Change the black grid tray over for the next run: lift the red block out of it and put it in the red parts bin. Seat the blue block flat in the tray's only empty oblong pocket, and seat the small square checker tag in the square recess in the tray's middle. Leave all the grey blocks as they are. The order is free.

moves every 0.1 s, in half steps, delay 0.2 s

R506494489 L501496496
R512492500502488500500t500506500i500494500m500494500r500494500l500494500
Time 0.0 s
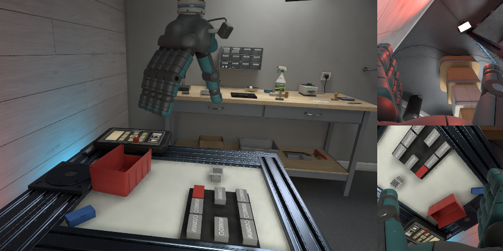C517 R500526393500600500421500438156t500404681i543593684m514593684r486593684l457593684e557451332 L299567322500600500579500562156t500597680i543407683m514407683r486407683l457407683e343516252

R517490517502470500500t500511500i500489500m500489500r500489500l500489500
R525490532504454499500t500511500i500489500m500489500r500489500l500489500
R529490543504442499500t500510499i500489500m500489500r500489500l500489500
R534488552505432497500t500509499i500489500m500489500r500489500l500489500
R535488558507424495500t500510499i500489500m500489500r500489500l500489500
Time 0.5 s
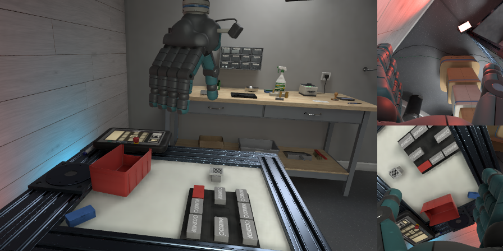C517 R504525400500600502440502420143t500414681i543582684m514582684r486582684l457582684e557457333 L299567322500600500579500562156t500597680i543407683m514407683r486407683l457407683e343516252

R534488562507420495500t500510499i500490499m500490499r500490499l500490499
R534488562507420493500t500510499i500490499m500490499r500490499l500490499
R534490564507420493500t500511500i500489500m500489500r500489500l500489500
R536490565508422491500t500512500i500488500m500488500r500488500l500488500
R536494565506422491500t500512500i500487500m500487500r500487500l500487500
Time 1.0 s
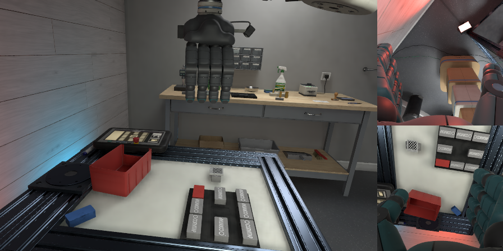C517 R513522417501600506509506401114t500427680i543567683m514567683r486567683l457567683e552471339 L299567322500600500579501562156t500597680i543407683m514407683r486407683l457407683e343516252

R534496564506422489500t500512500i500488500m500488500r500488500l500488500
R532498564508420489500t500512500i500488500m500488500r500488500l500488500
R534498564508420489500t500512500i500488500m500488500r500488500l500488500
R534496562508426487500t500512500i500495500m500495500r500495500l500495500
R529496557506432487500t500512500i500495500m500495500r500495500l500495500
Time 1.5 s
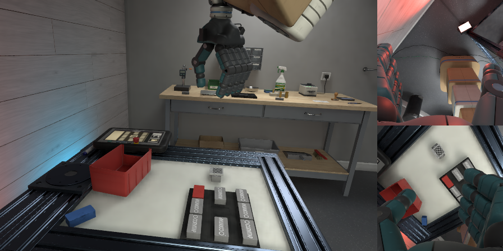C517 R523522436501599510575506434082t500442680i543549684m514549684r486549684l457549684e538479349 L299567322499600500579501562156t500597680i543407683m514407683r486407683l457407683e343516252

R525496549506440487500t500503500i500498500m500498500r500498500l500498500
R520496540506450489500t500510498i500493499m500493499r500493499l500493499 L501498496
R515496523506468491500t500504500i500497500m500497500r500497500l500497500
R504496503503486494500t500508499i500497500m500497500r500497500l500497500
Rt500516497i500493499m500493499r500493499l500493499
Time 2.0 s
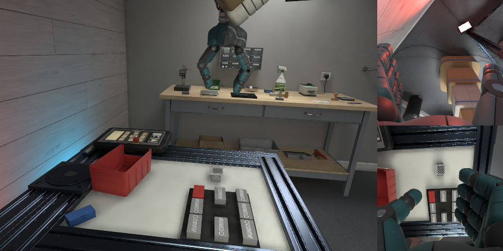C517 R531523451502599514599500485063t500453680i543542683m514542683r486542683l457542683e520472359 L299567322499600500579501562156t500597680i543407683m514407683r486407683l457407683e343516252

R500494490t500500501i500501500m500501500r500501500l500501500
hold
hold
hold
R498498488t500498500 L501498496
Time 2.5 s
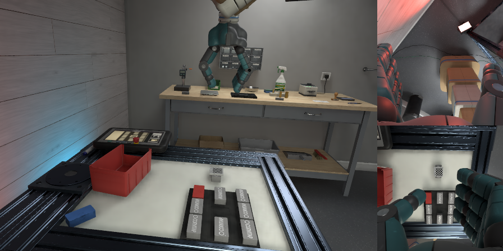C517 R531523452504599515599498488056t500459680i543540683m514540683r486540683l457540683e517469360 L299567322500600500579501562156t500597680i543407683m514407683r486407683l457407683e343516252

R498504486e489506504 L501504496e500496512
R498514486e489516504 L501514494e500508512
R500524486e487522504 L501524494e500516512
R498530488e485526506 L501532496e500522512
R498538488e485534506 L501540496e500528512
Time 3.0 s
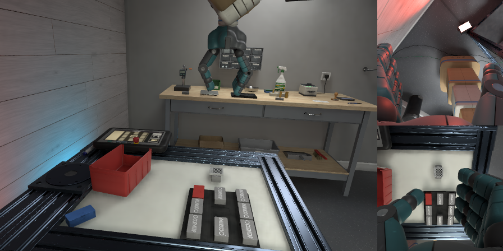C517 R531526452504599515599498488060t500456681i543541683m514541683r486541683l457541683e517473360 L299570321500600500579501562156t500597680i543407683m514407683r486407683l457407683e343520252

R498544488e485540506 L501546496e500532512
R498548488e487542504 L501548496e500534510
R498542488e487538506 L501542496e500532510
R498536488e485534506 L501536496e500530512
R498534488e485534506 L501536496e500530512
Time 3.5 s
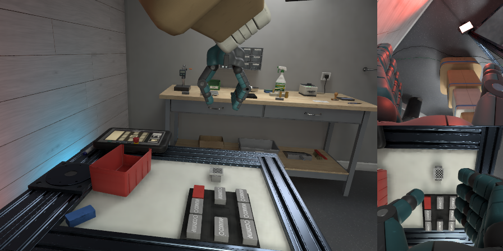C517 R531538452504599515599498488060t500456681i543541683m514541683r486541683l457541683e518483360 L299582321500600499579501562156t500597680i543407683m514407683r486407683l457407683e343529252

R498536488e485536506 L501538496e500530512
R500540488e485536506 L501540496e500530512
R500538488e485536506 L501538496e500530512
R498534488e485534506 L501536496e498530512
R498536489e485536506 L501538496e498530512
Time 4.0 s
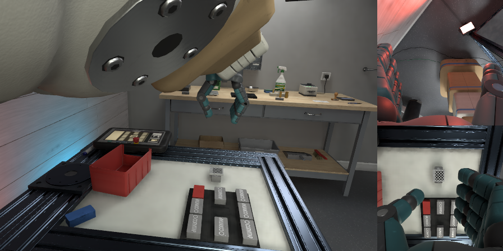C517 R531549452504599515599498488060t500456681i543541683m514541683r486541683l457541683e518495360 L299593321500600499579501562156t500597680i543407683m514407683r486407683l457407683e343540252

R500538490e485536506 L501538496e498530512
R500536490e487536506 L501536496e498530512
R500532488e487536506 L501534496e498530512
R498536488e487538506 L501538496e498532512
R498536489e487538506 L501538496e498532512
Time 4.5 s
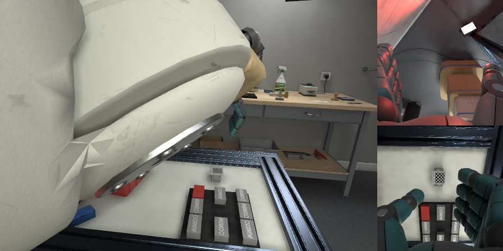C517 R531560452504599515599498488060t500456681i543541683m514541683r486541683l457541683e518506360 L299604321500600500579501562156t500597680i543407683m514407683r486407683l457407683e343552252

R498538489e487538506 L501538496e498532510
R500536490e487536506 L501536496e498532510
R500536490e487536506 L501538496e498532512
R500534490e487536508 L501534496e498532512
R500534490e487538508 L501534496e498532512
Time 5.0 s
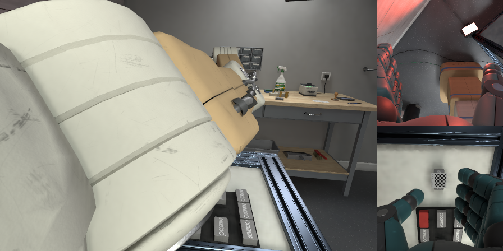C517 R531571452504599515599498488060t500456681i543541683m514541683r486541683l457541683e519518360 L299615321500600500579501562156t500597680i543407683m514407683r486407683l457407683e343563252

R500536490e487538506 L500536498e498534512
R498538489e489540506 L501540496e498536512
R497536491e489540506 L501536496e498534510
R499534492e489538508 L501536496e498534510
R499534492e489538508 L500536498e498534510
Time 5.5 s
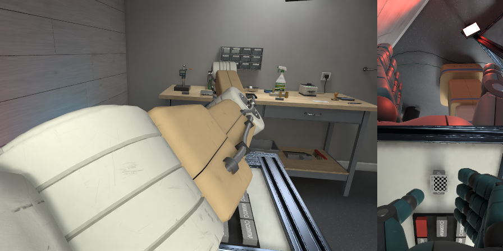C517 R531582452504599515599498488060t500456681i543541683m514541683r486541683l457541683e520530360 L299626321500600499579501562156t500597680i543407683m514407683r486407683l457407683e343575252

R499534492e489538508 L500534498e496534512
R499528492e489536508 L500528498e496534512
R501520492e489532508 L501520496e494530511
R500510490e489518508 L501510496e496516510
L500502498
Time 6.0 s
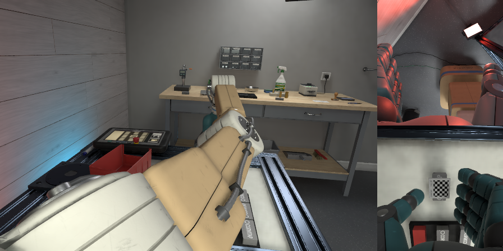C517 R531592452504599515599498488060t500456681i543541683m514541683r486541683l457541683e522541360 L299636321500600500579501562156t500597680i543407683m514407683r486407683l457407683e342587252

R499496492
hold
hold
hold
R499510494498500502500
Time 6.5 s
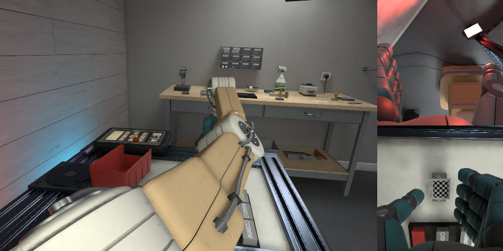C517 R531593452504599515599498488060t500456681i543541683m514541683r486541683l457541683e522544360 L299637322500600500579501562156t500597680i543407683m514407683r486407683l457407683e341590252

R499522496496502501500
R497528495
R497524493500500500500
R500522490500500500500
R500518490
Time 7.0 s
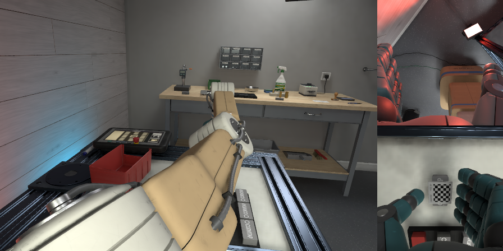C517 R531598453503599513599499488060t500456681i543541683m514541683r486541683l457541683e518543362 L299637322500600500579501562156t500597680i543407683m514407683r486407683l457407683e341590252

R500510490
hold
hold
hold
hold
hold
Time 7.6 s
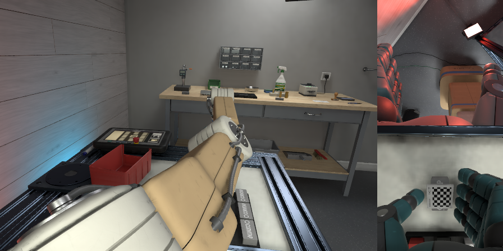C517 R531602453503599512599499488060t500456681i543541683m514541683r486541683l457541683e517544362 L299637321500600500579501562156t500597680i543407683m514407683r486407683l457407683e341590252

R498494489
hold
R500494488
hold
hold
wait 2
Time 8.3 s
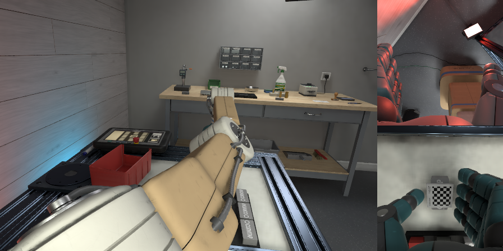C517 R531601452503599513599499488060t500456681i543541683m514541683r486541683l457541683e518545361 L299637322500600500579501562156t500597680i543407683m514407683r486407683l457407683e341590252

hold
Rt500505500i500495500m500495500r500495500l500495500
Ri500490500m500490500r500490500l500490500
Rt500505500
Rt500505500i500495500m500495500r500495500l500495500
Rt500505500i500497500m500497500r500497500l500497500
Rt500503499i500501500m500501500r500501500l500501500
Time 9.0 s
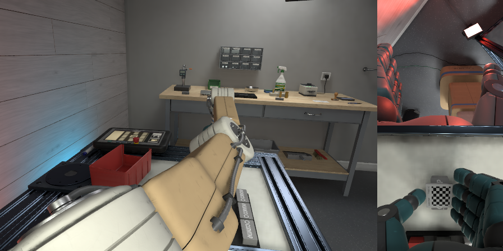C517 R531602452503599513599499488048t500459681i543533683m514533683r486533683l457533683e518545361 L299637322500600500579501562156t500597680i543407683m514407683r486407683l457407683e341590252

Rt500505499i500499500m500499500r500499500l500499500
Rt500507498i500498499m500498499r500498499l500498499
hold
Rt500507498i500497499m500496499r500496499l500497499
hold
Rt500506499
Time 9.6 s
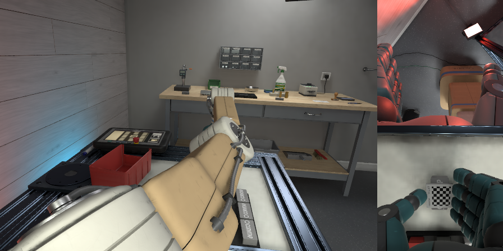C517 R531602452503599513599499488046t500462680i543533683m514533683r486533683l457533683e518545361 L299637322500600500579501562156t500597680i543407683m514407683r486407683l457407683e341590252

hold
hold
R497482479498500500500
R497468467
R498462451496500501500
R499464433491500503500
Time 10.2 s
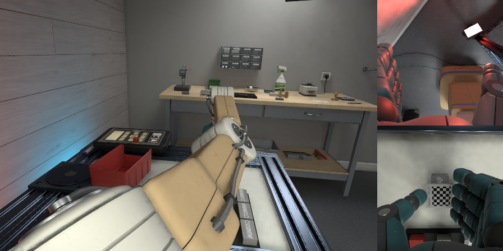C517 R530599450503599512599498488046t500462680i543533683m514533683r486533683l457533683e522546360 L299637322500600500579501562156t500597680i543407683m514407683r486407683l457407683e341590252

R497470420489500504500
R498474413489500506500
R499480419489500506500
R499484433489500504500
R499490459
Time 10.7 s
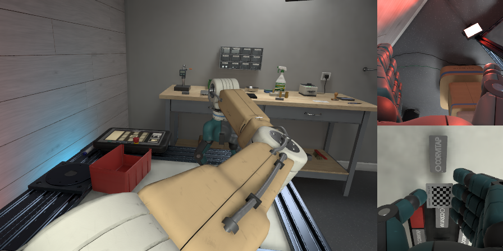C517 R530593433502600505599499488046t500462680i543533683m514533683r486533683l457533683e538546350 L299637321500600500579500562156t500597680i543407683m514407683r486407683l457407683e341590252

R501494484495500503500
hold
hold
hold
hold
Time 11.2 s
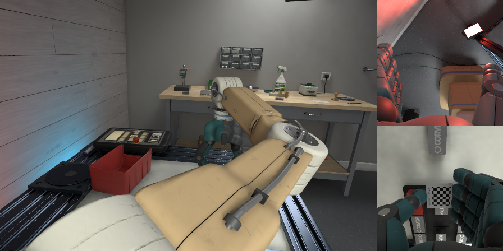C517 R529592427500600500599500488046t500462680i543533683m514533683r486533683l457533683e545542346 L299637322500600500579501562156t500597680i543407683m514407683r486407683l457407683e341589252

R501494492
R500492488
R500492488
hold
hold
R501494494
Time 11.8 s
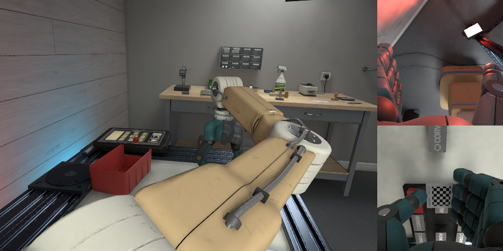C517 R529591426500600500599500488046t500462680i543533683m514533683r486533683l457533683e546541345 L299637321500600500579501562156t500597680i543407683m514407683r486407683l457407683e341590252

R501490494 L500492498
R501480494e489500508 L501480496e501478508
R501468494e489488508 L501468496e503462507
R501458494e487478508 L498458498e503450509
R501452492e484476510 L500454498e503446509
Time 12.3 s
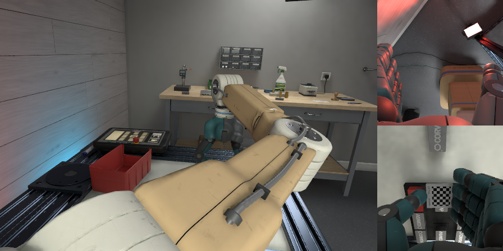C517 R529589426500600500599500488046t500462680i543533683m514533683r486533683l457533683e546540345 L299634321500600500579501562156t500597680i543407683m514407683r486407683l457407683e341589252

R501444494e484472512 L500444498e500444510
R501448494e484472512 L501448496e501446508
R501454494e484476510 L501456496e503448509
R501458494e484476510 L501460496e503450509
R501458494e486476510 L500460498e503450509
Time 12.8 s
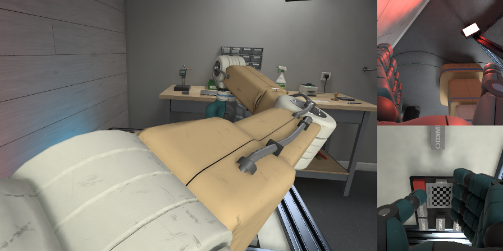C517 R529576426500600500599500488046t500462680i543533683m514533683r486533683l457533683e545530346 L299622321500600500579501562156t500597680i543407683m514407683r486407683l457407683e341576252

R501456494e486474510 L500458498e503450509
R499456494e484474510 L501458496e503450509
R499458494e484474510 L501458496e503450509
R501458494e484474510 L501460496e503450509
R501458496e484474510 L501460496e503450509
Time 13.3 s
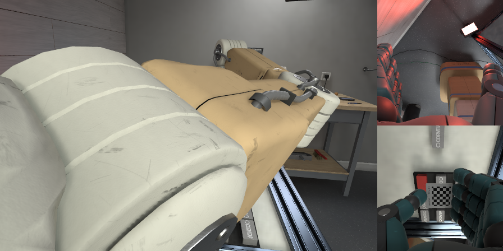C517 R529565426500600500599500488046t500462680i543533683m514533683r486533683l457533683e544520346 L299611322500600500579501562156t500597680i543407683m514407683r486407683l457407683e342564252

R499456496e484472510 L501458496e503450509
R499456494e487472508 L501456496e503448509
R501454494e487470508 L501454496e500446510
R503454494e487470508 L501454496e500446510
R501456494e486470510 L500458498e502448511
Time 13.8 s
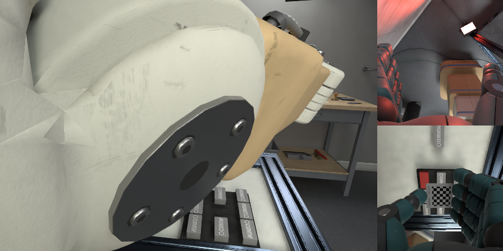C517 R529555426500600500599500488046t500462680i543533683m514533683r486533683l457533683e544510346 L299600321500600500579501562156t500597680i543407683m514407683r486407683l457407683e342553252

R501458494e486470510 L500460498e502448511
R499456494e486470510 L501458496e501448508
R499460494e487472508 L499460496e501450508
R501470492e487478508 L499470496e503454509
R501482492e487490508 L501482496e502468511
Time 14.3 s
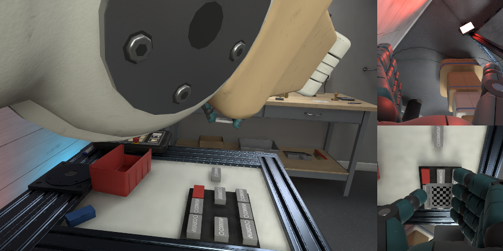C517 R529544426500600500599500488046t500462680i543533683m514533683r486533683l457533683e543499346 L299590322500600500579500562156t500597680i543407683m514407683r486407683l457407683e343541252

hold
hold
hold
hold
hold
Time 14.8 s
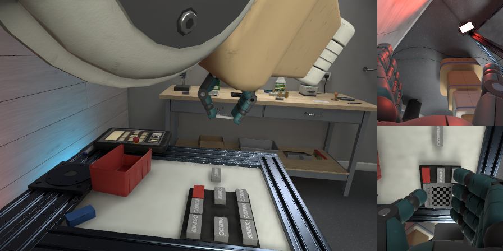C517 R529541426500600500599500488046t500462680i543533683m514533683r486533683l457533683e543495346 L300587322500600499579501562156t500597680i543407683m514407683r486407683l457407683e343536252

R499516480
R500542465
R501562454502500502500
R500570447
R499580441
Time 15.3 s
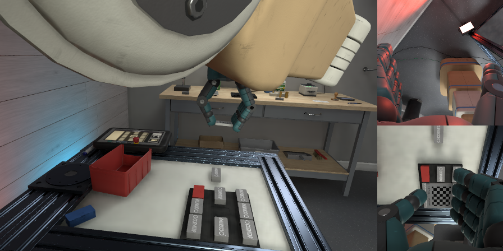C517 R529548422500600500599500488046t500462680i543533683m514533683r486533683l457533683e547495343 L299587322500600500579500562156t500597680i543407683m514407683r486407683l457407683e343536252

R498588437499500504500
R498592437
R498592439501500504500
R497588441
R498582447
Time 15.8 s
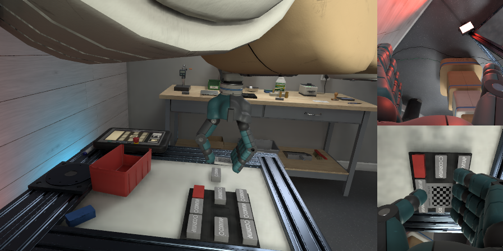C517 R528573408498600500599502488046t500462680i543533683m514533683r486533683l457533683e559494331 L299587321500600500579500562156t500597680i543407683m514407683r486407683l457407683e343536252

R499570457500500502500
R500558465
R498540475
R498526486
R501508492
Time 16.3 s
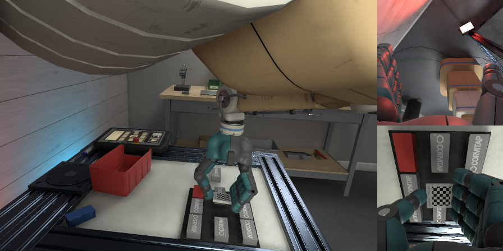C517 R527594397497600501599503488046t500462680i543533683m514533683r486533683l457533683e564504324 L299587322500600500579501562156t500597680i543407683m514407683r486407683l457407683e343536252

hold
R501494496
hold
hold
R502500500
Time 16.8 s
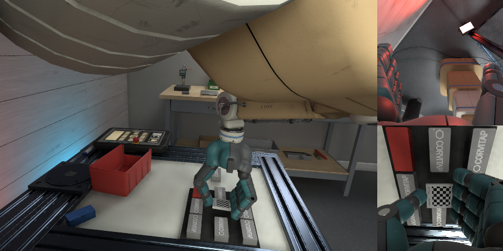C517 R527596396497600501599503488046t500462680i543533683m514533683r486533683l457533683e564507322 L299587322500600500579501562156t500597680i543407683m514407683r486407683l457407683e343536252

R502504502
R500504502502502502500
R498502500
R500502498
R501502496
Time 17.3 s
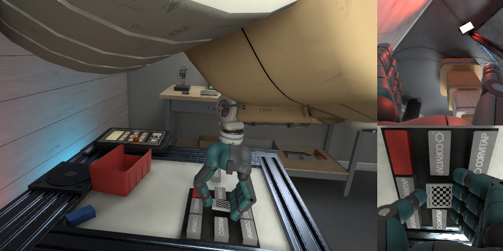C517 R527598397496600501599504487046t500462680i543533683m514533683r486533683l457533683e563510322 L299587322500600500579501562156t500597680i543407683m514407683r486407683l457407683e343536252

R501500496
hold
hold
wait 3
R500494498
hold
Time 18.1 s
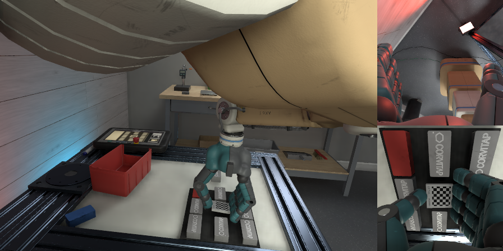C517 R527599397496600501599504487046t500462680i543533683m514533683r486533683l457533683e563511322 L299587322500600500579501562156t500597680i543407683m514407683r486407683l457407683e343536252

R500494498
hold
hold
R501496496
hold
hold
R501496494
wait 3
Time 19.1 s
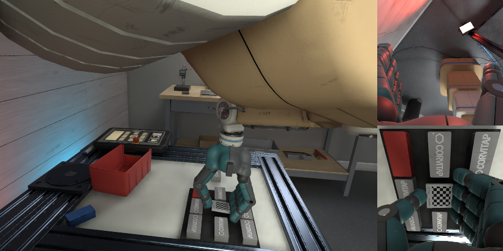C517 R527600397496600501599504487046t500462680i543533683m514533683r486533683l457533683e563511322 L299587322500600500579501562156t500597680i543407683m514407683r486407683l457407683e343536252

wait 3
Rt500503500i500498500m500498500r500498500l500498500
Rt500501500i500501500m500501500r500501500l500501500
Rt500499500
Rt500499500i500501500m500501500r500501500l500501500
hold
hold
Rt500498500i500502500m500502500r500502500l500502500
Rt500497500m500503500r500503500
Rm500502500
Rr500501500
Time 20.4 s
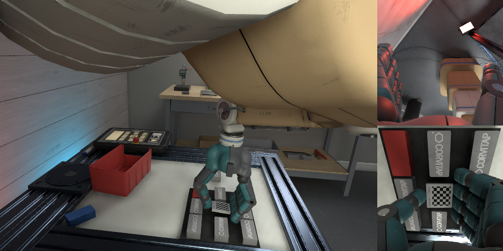C517 R527600397496600501599504487050t500460680i543536683m514536683r486536683l457536683e563511322 L299587322500600500579501562156t500597680i543407683m514407683r486407683l457407683e343536252

hold
R501496496
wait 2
R501490494500500498500t500504500i500496500m500496500r500496500l500496500
R499486492501500494500
R494486485500498488500t500505500i500496500m500496500r500496500l500496500
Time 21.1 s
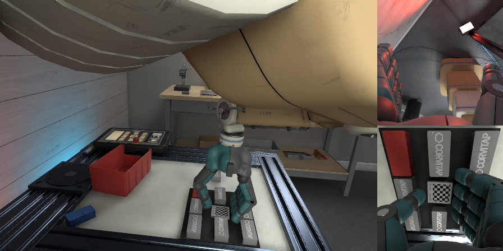C517 R527599397496600501599504487052t500459680i543536683m514536683r486536683l457536683e563511322 L299587322500600500579501562156t500597680i543407683m514407683r486407683l457407683e343536252

R489490478497498483500t500505500
R491494478497500483500t500502500
R495494483500500488500t500502500
R498496489501500494500
R501500494t500504499i500498500m500498500r500498500l500498500
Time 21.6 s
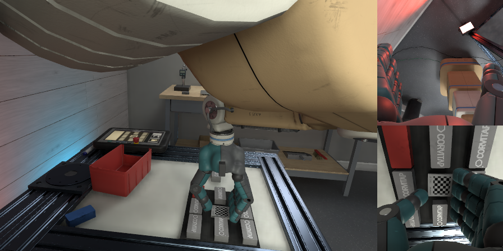C517 R526598393508600500599492488043t500464680i543532683m514532683r486532683l457532683e562513323 L299587322500600500579501562156t500597680i543407683m514407683r486407683l457407683e343536252

R501502496t500501500i500500501m500500501r500500501l500500501
R500502498t500504499i500499500m500499500r500499500l500499500
R500500498t500500501i500501500m500501500r500501500l500501500
R503500496
hold
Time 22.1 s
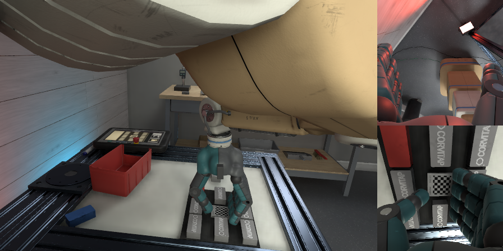C517 R526599393509600500599491488040t500466680i543531684m514531684r486531684l457531684e561515322 L299587322500600500579501562156t500597680i543407683m514407683r486407683l457407683e343536252

R505498495
hold
hold
hold
hold
